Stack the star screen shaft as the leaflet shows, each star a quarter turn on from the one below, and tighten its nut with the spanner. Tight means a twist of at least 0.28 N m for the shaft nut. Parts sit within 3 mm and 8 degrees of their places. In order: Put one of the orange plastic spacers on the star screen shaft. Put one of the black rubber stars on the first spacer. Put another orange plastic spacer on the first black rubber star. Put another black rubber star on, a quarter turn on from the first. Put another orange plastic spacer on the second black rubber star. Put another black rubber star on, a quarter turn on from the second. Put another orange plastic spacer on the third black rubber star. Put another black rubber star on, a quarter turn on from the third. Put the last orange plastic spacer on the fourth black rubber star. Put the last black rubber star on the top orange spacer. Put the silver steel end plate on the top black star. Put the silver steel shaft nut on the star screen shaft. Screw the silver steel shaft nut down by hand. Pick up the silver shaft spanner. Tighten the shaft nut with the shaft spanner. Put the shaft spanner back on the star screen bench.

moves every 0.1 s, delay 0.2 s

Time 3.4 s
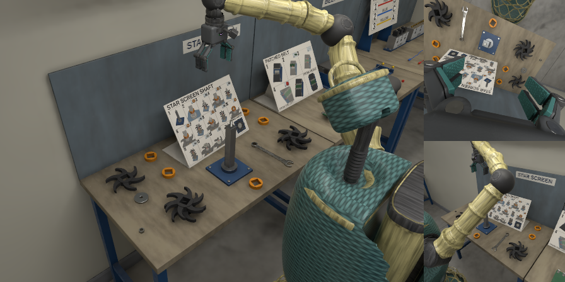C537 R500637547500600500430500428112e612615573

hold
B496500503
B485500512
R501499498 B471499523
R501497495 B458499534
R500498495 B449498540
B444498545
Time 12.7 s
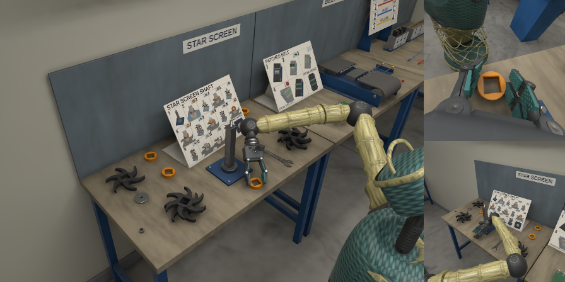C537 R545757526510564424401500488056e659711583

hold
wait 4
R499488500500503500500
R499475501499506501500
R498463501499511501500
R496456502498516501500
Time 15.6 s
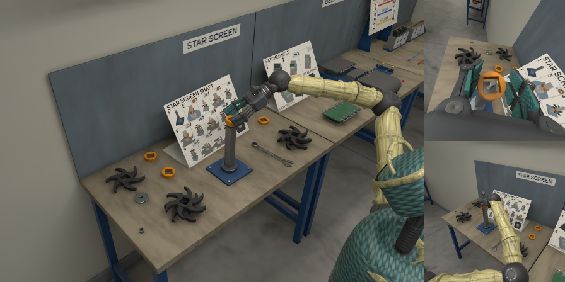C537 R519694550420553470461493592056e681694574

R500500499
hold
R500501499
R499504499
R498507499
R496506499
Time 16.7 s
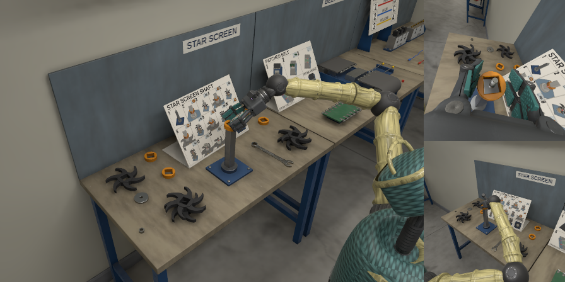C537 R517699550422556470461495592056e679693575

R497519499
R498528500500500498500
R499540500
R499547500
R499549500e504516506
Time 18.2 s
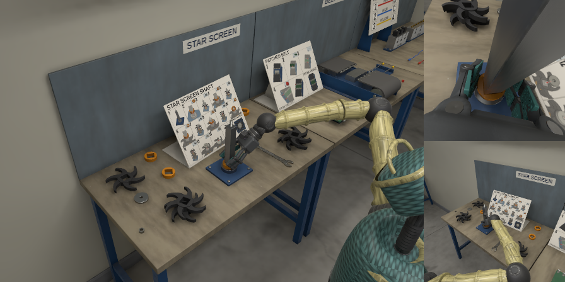C537 R516750550430564470461500592059e676704579

hold
hold
R508492503500500499500
R518485506501501498500
R529477507502502496500
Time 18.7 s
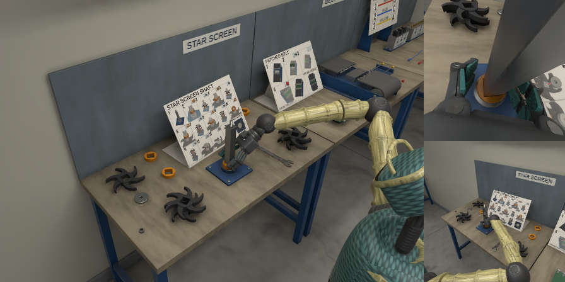C537 R516750550430564470461500592074e676704579

R536476504503504492500
R538483489504505490500
R534492472504506490460
R520498460504506489460
R505500454503506488460e479470496
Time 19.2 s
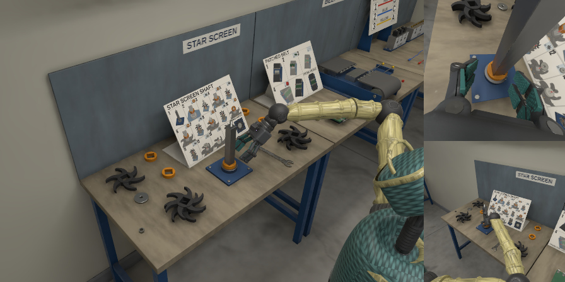C537 R532740551435572476466500594074e689706577

R488499453503505487477e457466499
R476496456503505487500e440466500
R469494460503506487500e433462495
R466494463502506488500e432456486
R464494464502506488500e433453478
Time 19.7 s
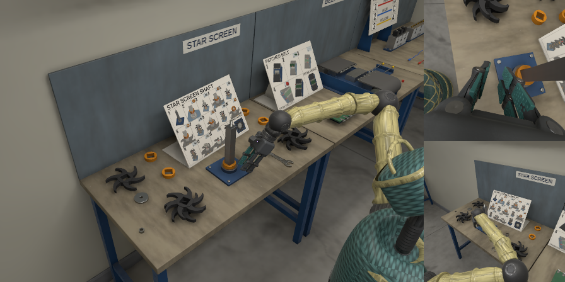C537 R532739528450586488477500597028e674691575

R463494465502506488500
R461496464502505488500
R460495463501505488500
R461498464501506488500
R462503466501505489500
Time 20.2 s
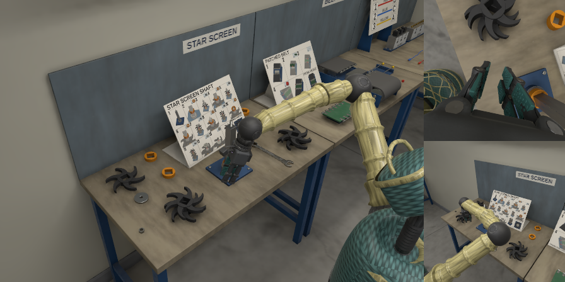C537 R512736508471596497488500599028e636667562

R463508467500505489500
R465510468500505490500
R469511472500504492500
R476510477500503494500
R486512487500502496500
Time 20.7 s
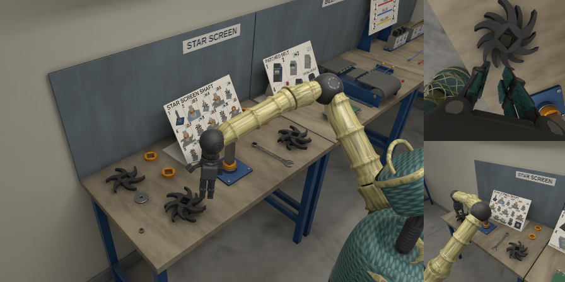C537 R491739489493600500498500600028e601659542

R495513494
R500508499500500500500
hold
hold
R506501500
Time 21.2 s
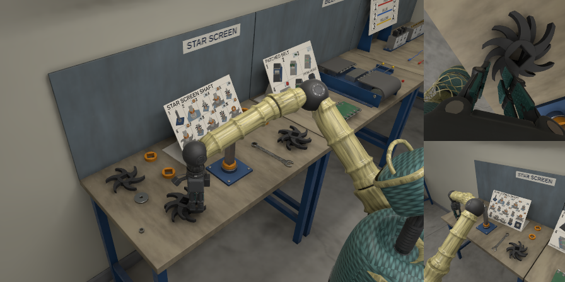C537 R485745482500600500502500600028e589661536

R511505500
R510514499
R506522499
R503522500
R500514500
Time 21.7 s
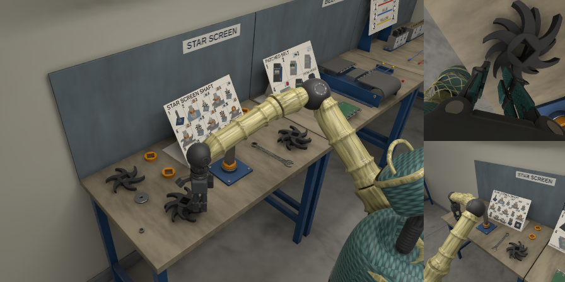C537 R488747482500600500501500600028e591661537

R500507500
hold
hold
R500499499500500500472
hold
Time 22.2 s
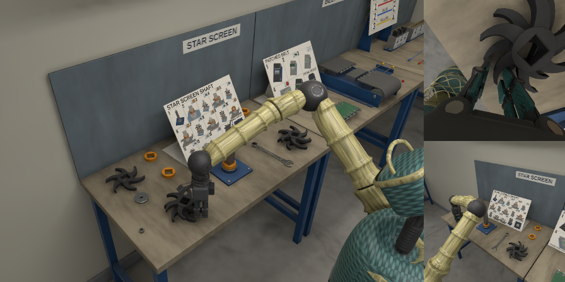C537 R489755482500600500501500600028e590663538

hold
hold
hold
hold
R499490500
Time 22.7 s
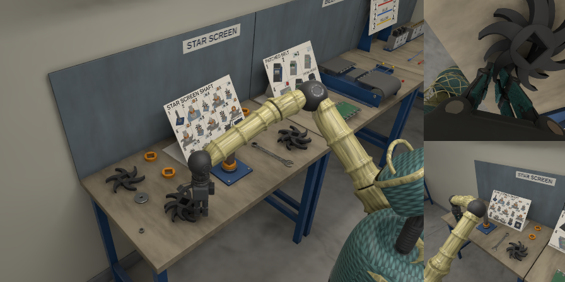C537 R489754482500600500501500600015e590663538

R500479501501501500500
R507467508502503501500
R515459516502504501500
R520455521502505501500
R521456522503505501500
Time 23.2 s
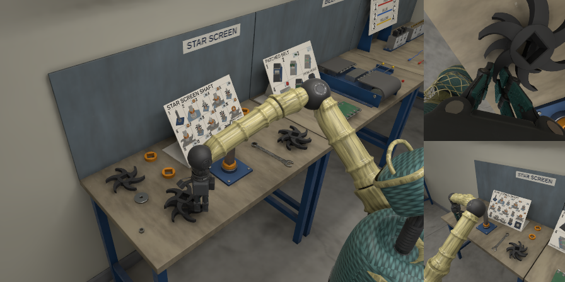C537 R489747484500600501504499600015e593660538

R522455522503505500500
R522453522503506500500
R522454523503506500500
R522456524504506500500
R522458525504507500500
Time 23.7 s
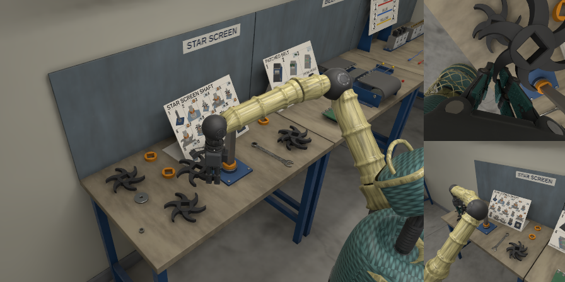C537 R501722496499600505514495599015e612651540

R522460525503507500500
R522462527503507500500
R522465530503507500500
R524470534503507500500
R527477537503507500500
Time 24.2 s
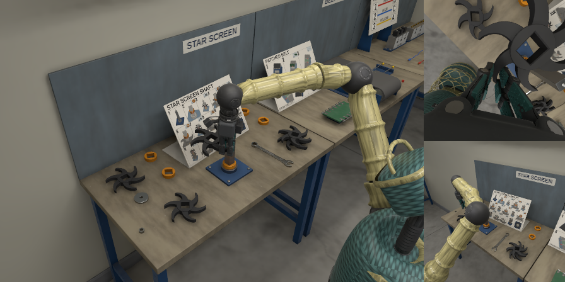C537 R513700510499599510526490596015e628645541

R527488540503506500500
R524500540503506500500
R515516527502504499500
R507527511502503499500
R501526501
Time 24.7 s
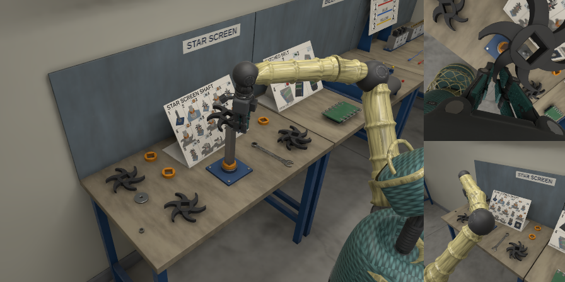C537 R526690528500599514537487592015e644647546

R500517499
R500507500
hold
hold
R501504499
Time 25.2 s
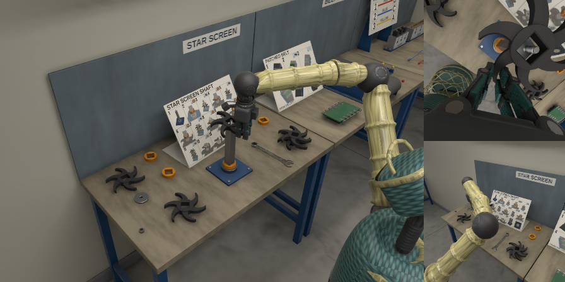C537 R529701533502599516540485590015e645650549

R502508501500499501500
R501507504
R501503506499500500500
R500501504496500500500
R500500501492500501500
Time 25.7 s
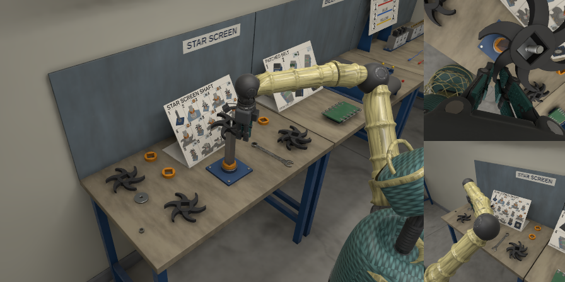C537 R529704534501599515540486591015e646651550

R500501501490500501500
R500504501491500501500
R500513500495500501500
R500524499
R500534498500500500500
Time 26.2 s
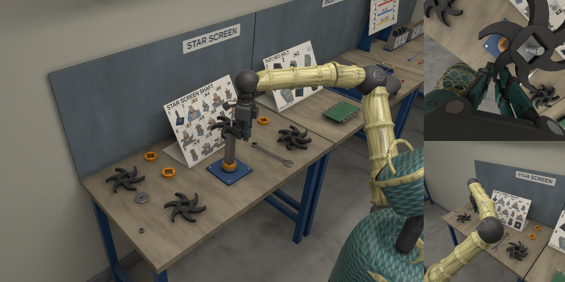C537 R529705535500600501540499592015e647656555

R500541498
R499544498
R498546498
R499545498
R500543497
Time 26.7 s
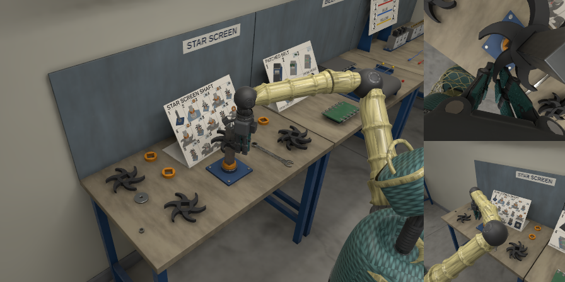C537 R529724535500600500540500592015e647661559

R501537498
R501531499e497514509
R501520500e498511507
R500511500499500500514
R500503499499500500511
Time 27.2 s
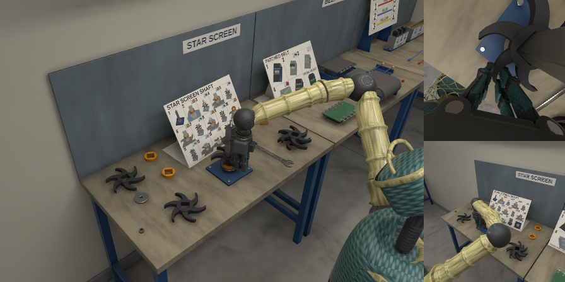C537 R529746535500600501540500592015e644668564

hold
hold
R500499500
hold
hold
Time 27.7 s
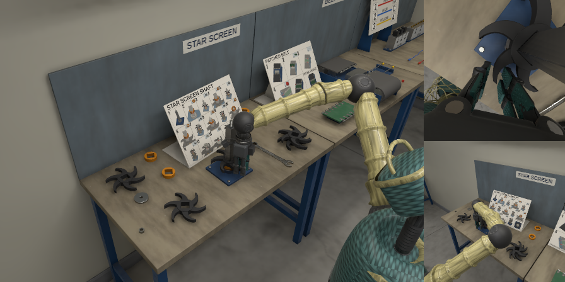C537 R529749535500600499540501592026e644670565

hold
R504490498501500501500
R510479496501500502500
R518468497502500504500
R523465502503500506540
R529470518503500508540
R532480533503500508540
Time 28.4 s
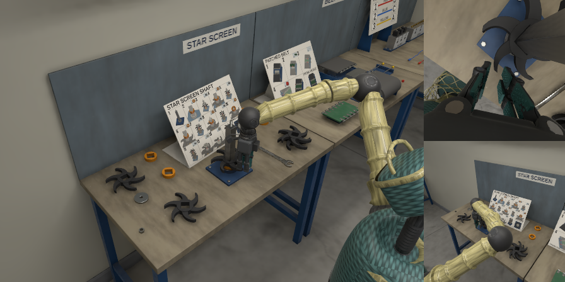C537 R534741534497600501540500592026e651668564

R532491541504500508540
R529496543504500507500e548540514
R526497544504500507500e540554519
R523497547504500508500e534562519
R520498550504500508500e531555513
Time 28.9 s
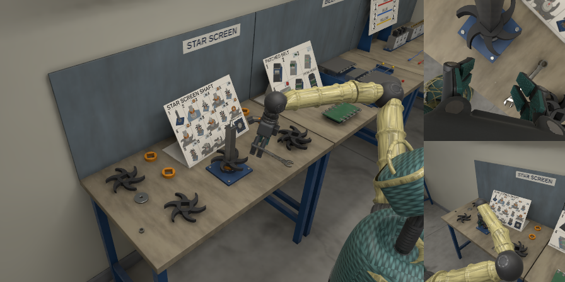C537 R550731551481598507540501592084e679682570

R518498550505500508500e529544506
R515499551505501508500e524542504
R512502552504501508500e519541503
R509500553504500508500
R506496551505500508500
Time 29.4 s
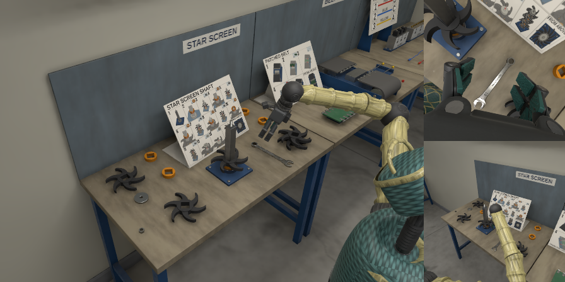C537 R561729578465593514539501592084e696710576

R503494550505500508500
R501497551505500508500
R501499553504501508500
R501500554504501508500
R496500553505500508500
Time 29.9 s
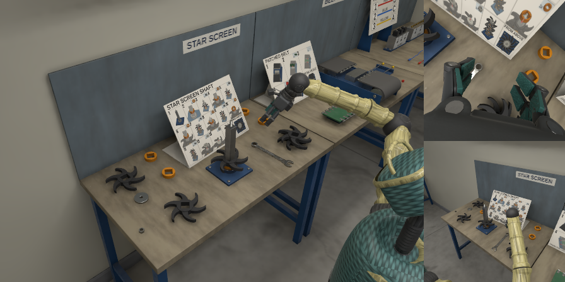C537 R564728607452585520539501592084e702723576

R492502552504500507500
R489506550504500507500
R486510548504501507500
R482514546504501507500
R478516544504500507500
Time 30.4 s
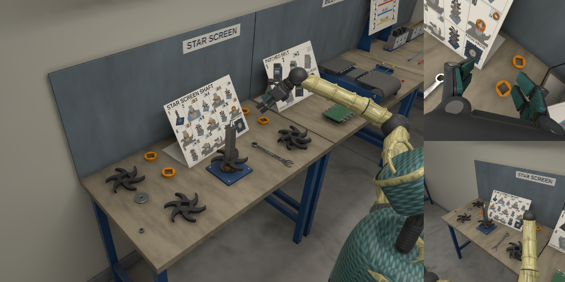C537 R562730636440577524538501592084e700723577

R476518540504500506500
R475519536504501506500
R477518530504501505500
R481516524503501504500
R489514514
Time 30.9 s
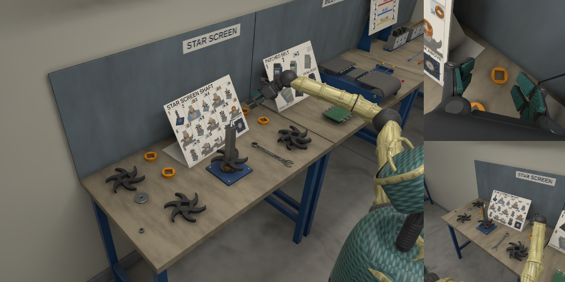C537 R551739661432568528539501592084e690717579

R495513505
R498507500501500501500
hold
hold
R499500499
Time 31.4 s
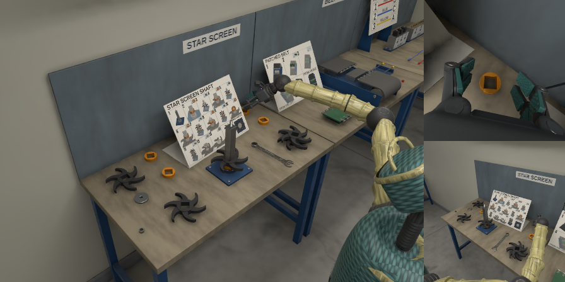C537 R546747668430565530539500592084e684717581

R499501500
R496505501
R493509503
R491516503
R493521502
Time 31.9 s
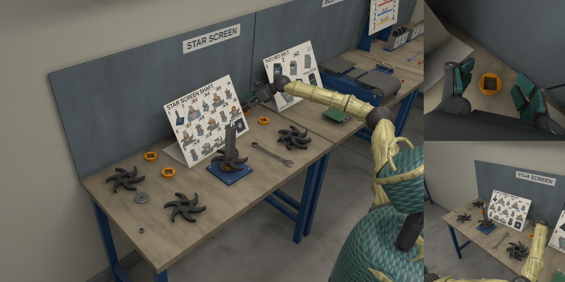C537 R545747669429564530539500592084e683717581

R496520502
R499515501
R500508500
hold
hold
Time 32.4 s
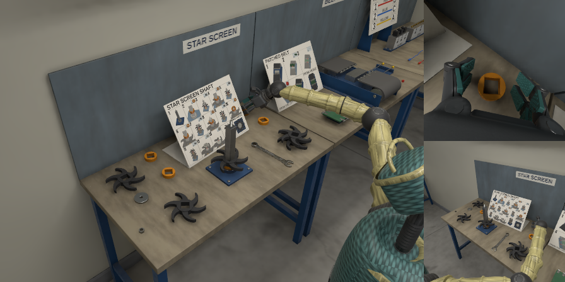C537 R541756670430564530539500592084e680718582

R500500499500500500460
R500499498500500500460
R499499498501500500460
R499499498501500500460
R499499498500500500490
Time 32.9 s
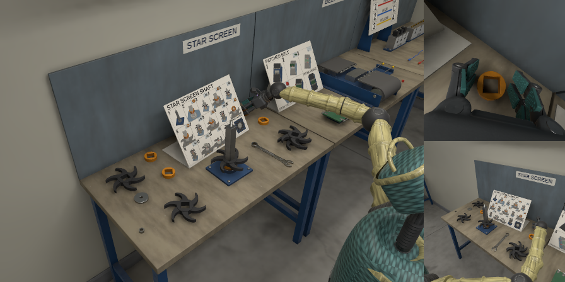C537 R542757670429564530539501592059e680718582

R500499498500500500490
R500500498500500500490
hold
hold
hold
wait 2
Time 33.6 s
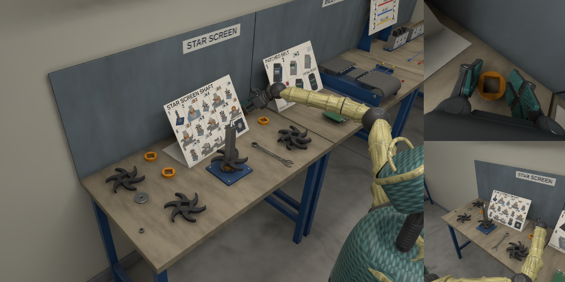C537 R542757670429564530539500592056e680718582

R501488499500498500500
R501475498501496500500
R503462493501493500500
R504455485501490501500
R510454476501488501500
R514458467501487501500
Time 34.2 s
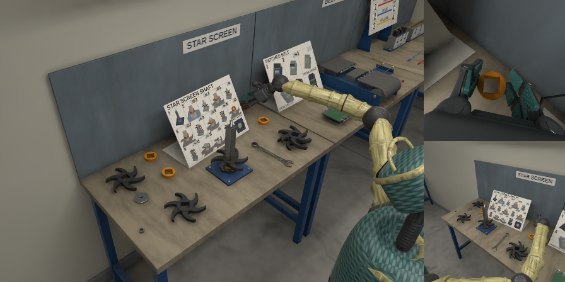C537 R543745669427564525532499595056e680717581

R512462459501486501500
R507466454501486501500
R500469451501487501500
R495471449500487501500
R491473449500486501500
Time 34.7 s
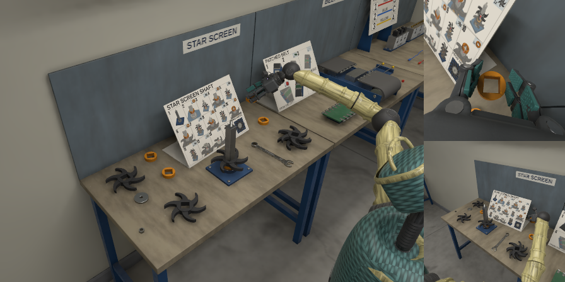C537 R548724649421561508508497600056e690718579

R488475450500487501500
R486475451501488501500
R484475450501488502500
R483477449500488502500
R483478450500488502500
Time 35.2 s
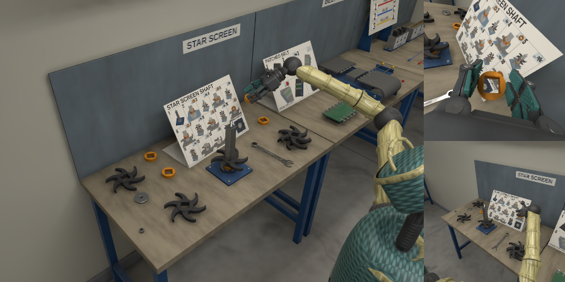C537 R543709622420559491486495599056e691715578

R483479452500489502500
R483480454500490501500
R484481455500491501500
R484481455499492502500
R482481453499492502500
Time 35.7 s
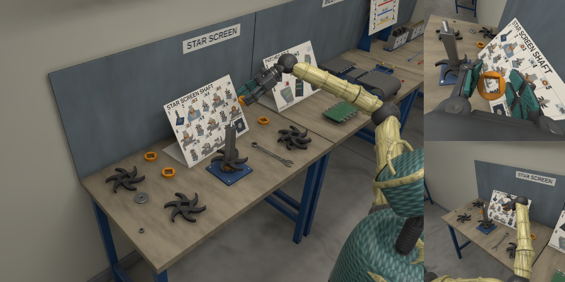C537 R533696594422558476466493594056e687709578

R480480451500492502500
R481484449500493502500
R483488448500494502500
R483493448500495502500
R483499451500495501500
